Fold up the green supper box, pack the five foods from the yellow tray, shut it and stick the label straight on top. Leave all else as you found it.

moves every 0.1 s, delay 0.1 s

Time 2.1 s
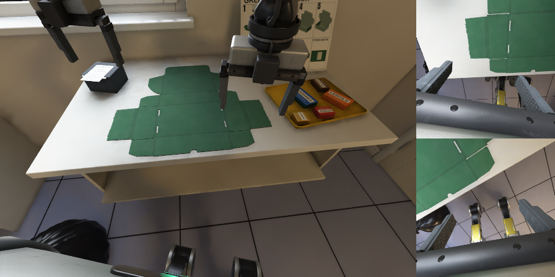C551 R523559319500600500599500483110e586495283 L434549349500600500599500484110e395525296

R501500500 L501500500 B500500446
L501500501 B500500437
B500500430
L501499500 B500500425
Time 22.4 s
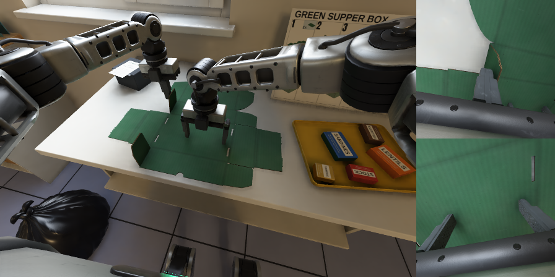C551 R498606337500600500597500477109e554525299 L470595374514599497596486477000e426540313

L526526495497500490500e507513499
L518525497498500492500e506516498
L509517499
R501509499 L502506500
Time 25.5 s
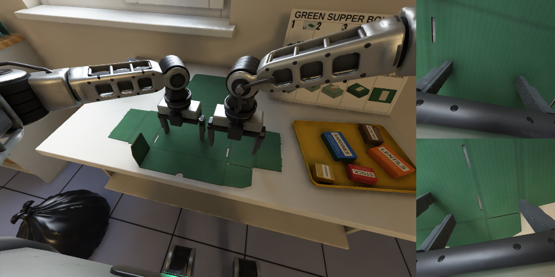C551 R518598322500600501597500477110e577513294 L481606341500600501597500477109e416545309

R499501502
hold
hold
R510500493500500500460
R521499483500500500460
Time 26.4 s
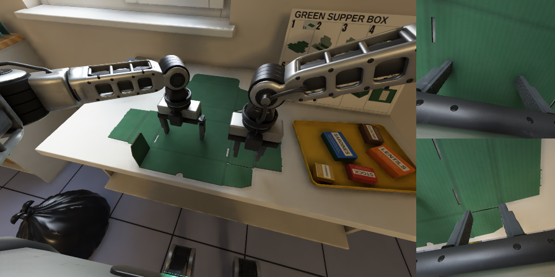C551 R529598311499600501597501477021e590509288 L481605341500600501597500477109e416545309

R513513477
R508514482
R503516491e501504501
R498517498
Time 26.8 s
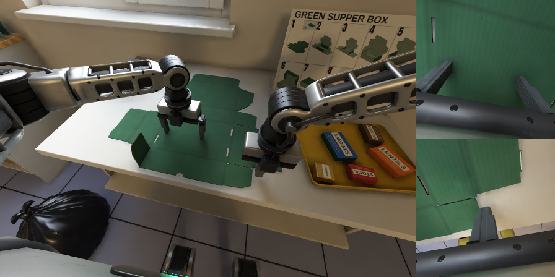C551 R534603302500600500597500477000e593511287 L481605341500600501597500477109e416545309

R492511503
R489504504
R490501504
R493498503
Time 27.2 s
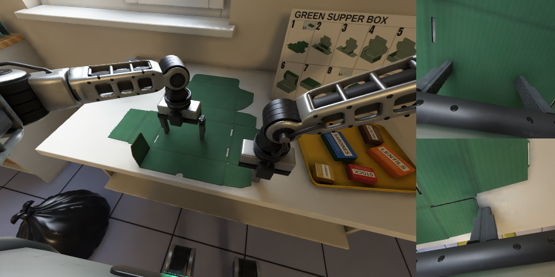C551 R532606302502600500597498477000e590512289 L481606341500600501597500477109e416545309

R493492503
R499501502500500500500 L499502502500500500500
R501505502500500500500
hold
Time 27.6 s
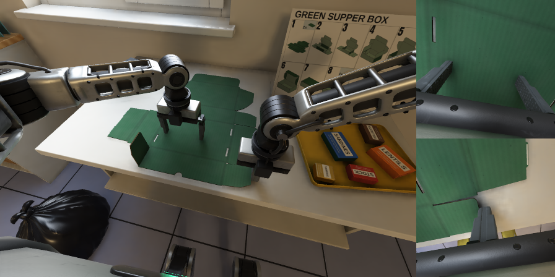C551 R532606301502600499597498477000e590512288 L481605341500600500597500477110e416544308

hold
hold
L500506500
L500509500
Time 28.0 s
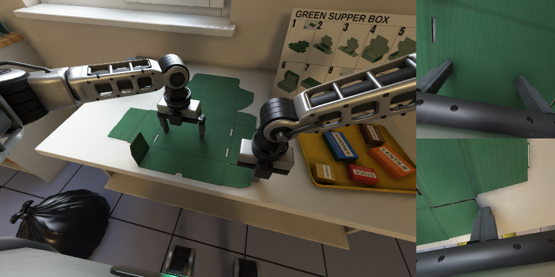C551 R532606302502600499597498477000e590512288 L481605341500600501597500477110e416544308

L500510500
hold
hold
L500511500
L500513500
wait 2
R494501502500500501500
R489502503500500502500
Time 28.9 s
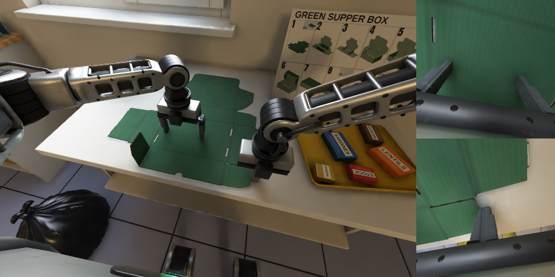C551 R532606302502600499597498477000e590512289 L481606341500600501597500477110e416545309

R490501503
R490499503
R491493504
R492486505
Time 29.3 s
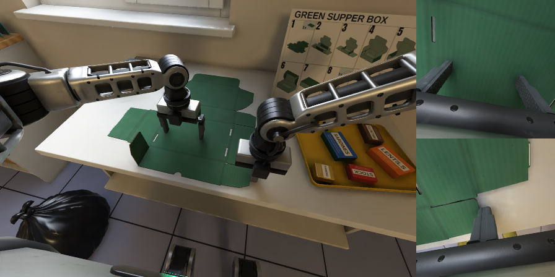C551 R531606302502600499597498477000e589512289 L481605341500600501597500476110e416545309

R490480506
R487478506
R483479507
R479482507
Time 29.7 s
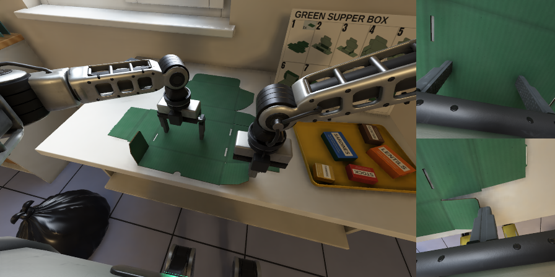C551 R528597303502600499597498477000e588508288 L481606342500600501597500476110e416545309

R475486509502500504500
R470492510502500507500
R465503510502500509500e486505508
R464508509502500511500
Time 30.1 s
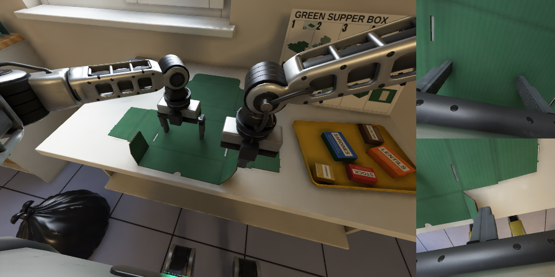C551 R518592305496600501597504476000e583507291 L481605341500600501597500476110e417545309

R464515509503500512500
R466521509503500512500
R474525507502500510500
R482525506502499508500
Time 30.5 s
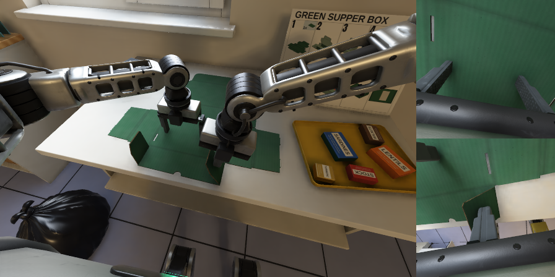C551 R503599309480598505595520477000e578516294 L481606341500600501597500476110e416545309

R491517504
R497506502500500501500
R502490499499500496500
R505479495498500492500
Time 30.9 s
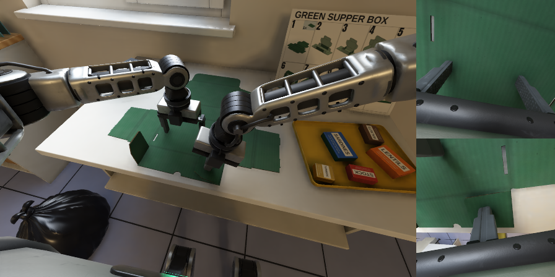C551 R500604309476597506594525477000e577518295 L481606341500600501597500476110e416545309

R506478484497500489500e488474498
R505485473496500487500
R503493465496500487500
R504500465497500490500
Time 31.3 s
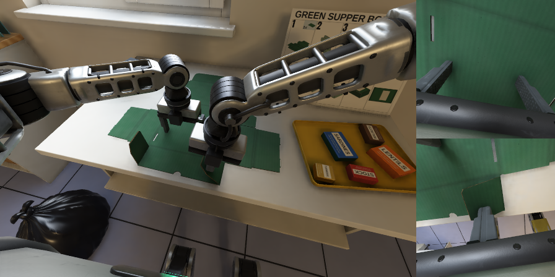C551 R502595301492600502597508477000e570508295 L481605341500600501597500476110e416545309

R512508477498500494500
R519512492
R516508505
R508500513500500500500
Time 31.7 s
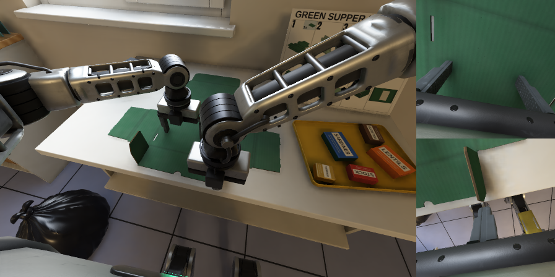C551 R508598292500600500597500477000e571508294 L481605341500600501597500476110e416545309

R503489517
R503480517
R505478521
R506482525
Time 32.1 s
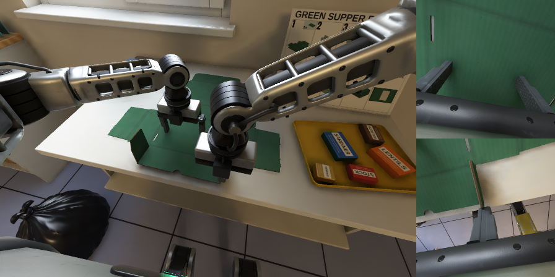C551 R509592298500600499597500477000e575506293 L481605342501600502597500477110e417545309

R506487529
R507491531
R508496533e501501500
R509501534e500503501
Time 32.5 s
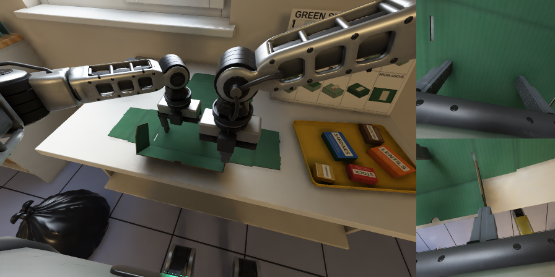C551 R512586309500600499597500477000e577505292 L481605342500600502597500477110e417545309

R509507533
R508512530
R506515521
R504513511
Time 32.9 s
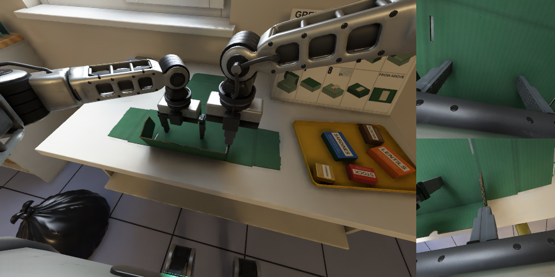C551 R515587321500600500597500476000e576508293 L481605342500600502597500477110e417545309

R504498503502500499500
R508486502505500498500
R519486515508500498500
R531496527508500498500
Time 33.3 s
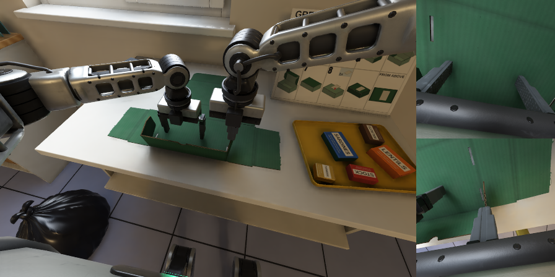C551 R517584323501600506597500477000e579505291 L481605342500600502597500477110e417545309

R538505533508500498500
R537508534508500498500e517503494
R535511535508500498500e512504496
R532513536508500498500
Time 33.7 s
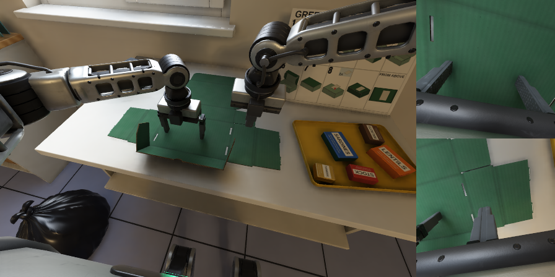C551 R533586337504598518597500476000e586507289 L481605342500600502597500477110e416545309

R527518536508500498500
R522522535508500498500
R517523531508500498500
R512520525506500498500
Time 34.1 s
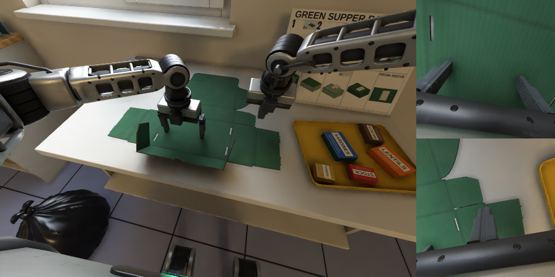C551 R544594351507596529597500477000e587513290 L481605342500600502597500477110e417545309

R506512515
hold
R499502501501500500500
R499501501
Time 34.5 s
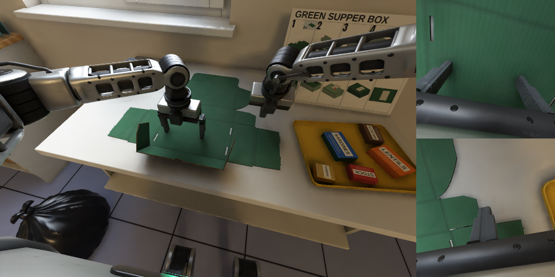C551 R546598356508594533597500477000e587515291 L481605342500600502597500477110e417545309

R500501501
hold
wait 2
R500502502
hold
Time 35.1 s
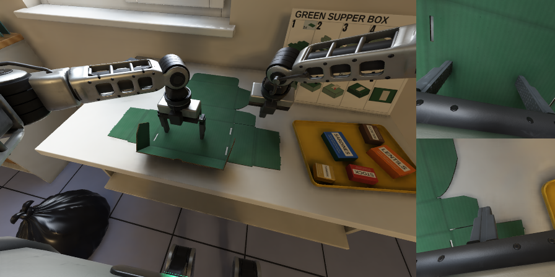C551 R546598356508594533597500476000e587515291 L481605342500600502597500477110e417545309

hold
hold
R500509502 L499515497
R500517504500499500500 L499517497
R499521503
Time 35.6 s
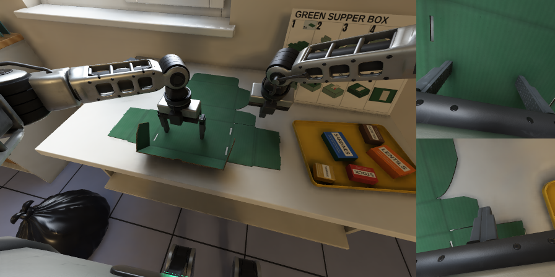C551 R546600357508594533597500477000e586518292 L481605342500600502597500477110e417545309

R496519502
R492512502
R489505503
R490503503
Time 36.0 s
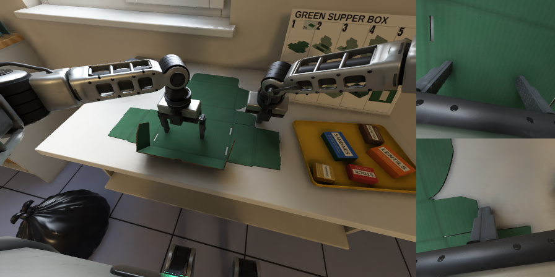C551 R545605357508594533597499477000e583520293 L481606342500600502597500477110e416545309

R491500503
R490495503
R489488503
R486480504
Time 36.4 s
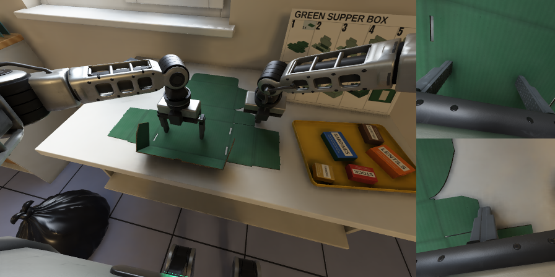C551 R544604358510594533597498476000e582519293 L481605342500600502597500477110e416545309

R483477504
R480478505
R477481505
R479486507500499502500
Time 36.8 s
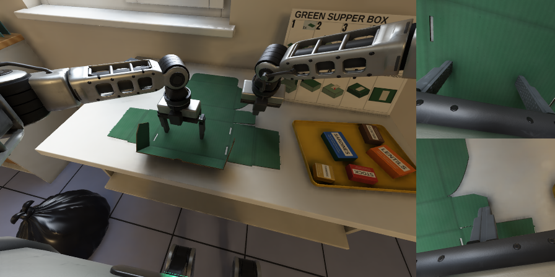C551 R538595359508594533597499477000e580515294 L481605342500600502597500477110e417545309

R475490508501499505500
R469499509501498507500e487503504
R466506510502496510500e488508505
R464515509503496511500
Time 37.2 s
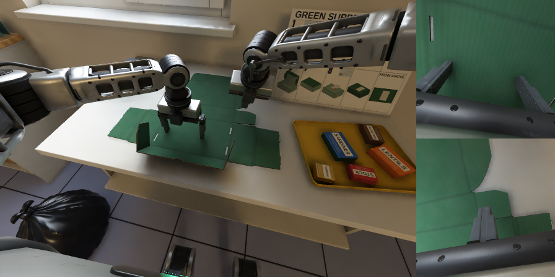C551 R527592362500594535598507480000e575516296 L481605342500600502597500477110e417545309

R468522508503496511500
R474527507502497509500
R481527506501497507500
R490519504501498504500
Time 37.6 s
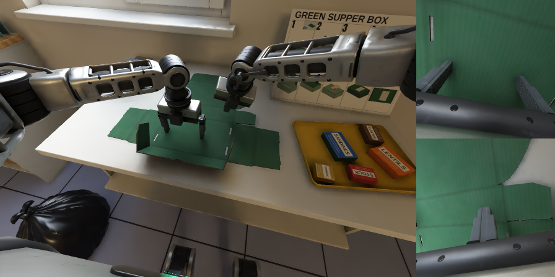C551 R514601364485592537596522485000e571526297 L481606342500600502597500477110e417545309

L499517497
R504491501499502497500
R508479502498503493500
R512478513498504489500
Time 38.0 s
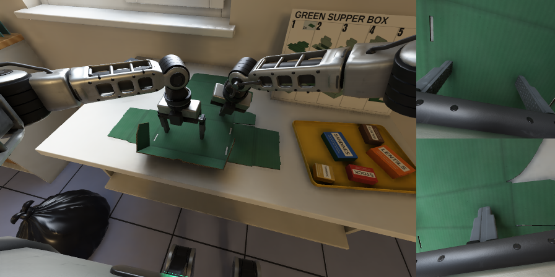C551 R514601365486592537597521485000e569524298 L481606342500600502597500477110e416545309

R516486525497504488500
R518495531496504488500
R520502530497504490500
R521507516499503493500
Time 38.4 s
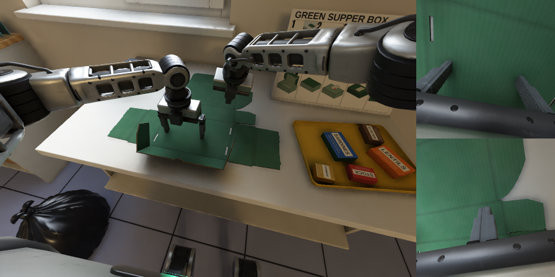C551 R520595374503594534598504479000e557527299 L481606342500600502597500477110e417545309

R522510501
R515507491500500499500
R503500487
R496490486
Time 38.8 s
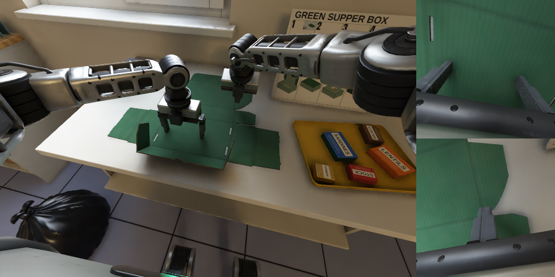C551 R527598374508594533597500477000e562525299 L481606342500600502597500477110e416545309

R495483486500500500500
R496481484
R496483481500500500500
R495487479501500500500
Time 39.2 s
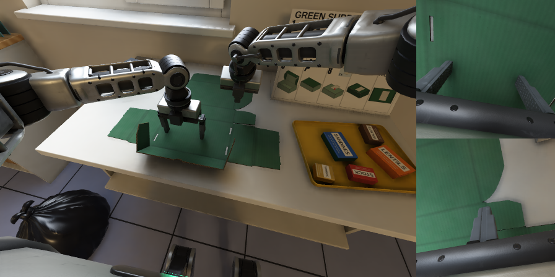C551 R526590367508594534597500477000e568517297 L481606342500600502597500477110e417545309

R495490476
R494495474e507483495
R493500474500500500500e505485495
R493505474
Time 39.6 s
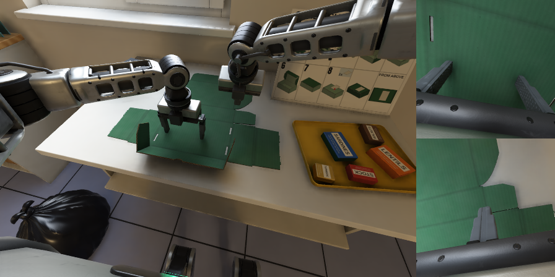C551 R523586356508593536597500477000e572509295 L481605342500600502597500477110e417545309

R493509474500500499500
R495513481
R497516489500500500500
R499513496
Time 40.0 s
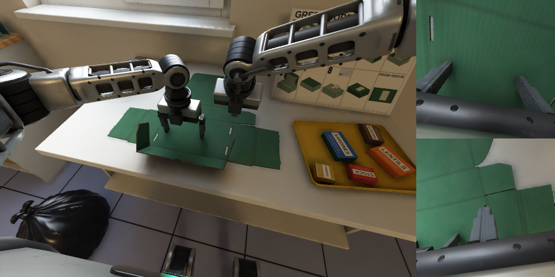C551 R521589346509593537597500477000e573508294 L481605342500600502597500477110e417545309

hold
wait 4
R500502502
hold
R500501502
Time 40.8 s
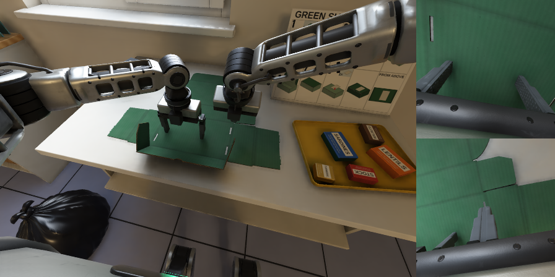C551 R521592345508593537597500477000e573509294 L481605342500600502597500477110e417545309

R500501502
hold
R501502502
R511503506
R524504511499500500500
R536505517498500500500
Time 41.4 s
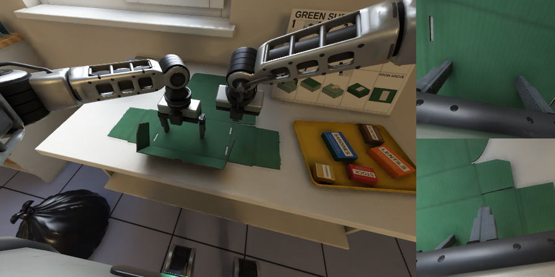C551 R525592347508593536597500477000e576509294 L481605342500600502597500477110e417545309

R541507520
R541510520498500500500
R538513518
R527519515499500500500
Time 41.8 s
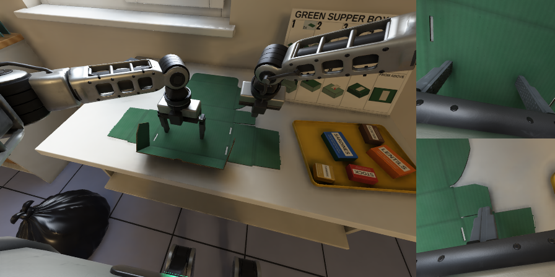C551 R542596355508594534597500477000e585514292 L481605342500600502597500477110e417545309

R514524510499500501500
R504524505
R498520503
R492512503
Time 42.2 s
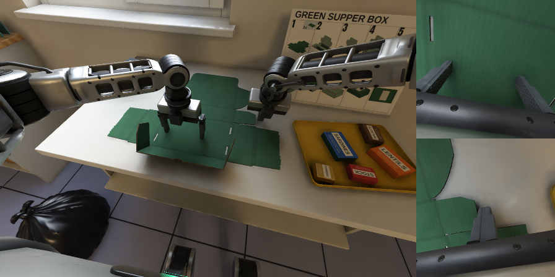C551 R546605358507594533597500478000e585520293 L481605342500600502597500477110e417545309

R488505503
R489499504
R490495504e493494502
R488488504
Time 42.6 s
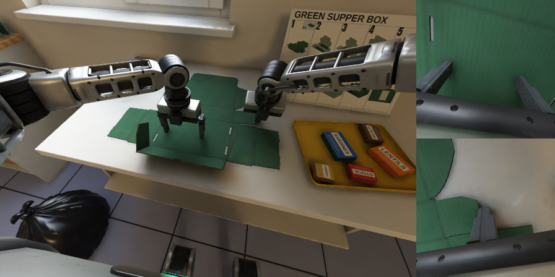C551 R544605358509594533597499477000e582520294 L481605342501600502597500478110e416545309

R486484504
R483482505
R478482506
R472484507501499503500
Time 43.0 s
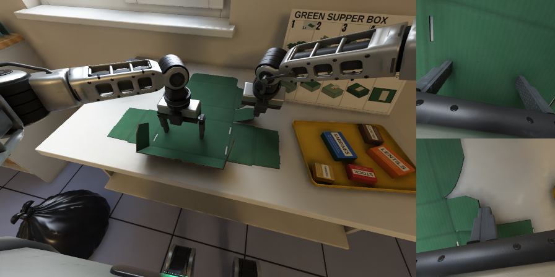C551 R540596360509594533597498477000e580515294 L481606342501600502598500478110e416545309

R467489507501498505500
R459497509501496509500
R459502511502496510500
R462507511503496511500
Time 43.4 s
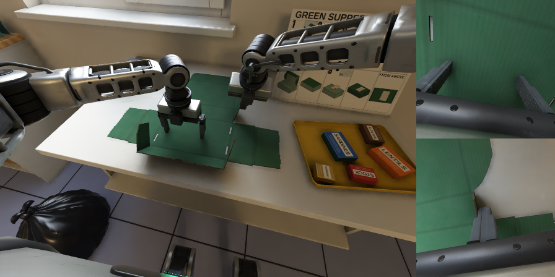C551 R526593362499594535598509481000e574517296 L481606342500600502598500478110e417545309

R466517510503496511500
R474526508502496510500
R481528506501497508500
R489521503
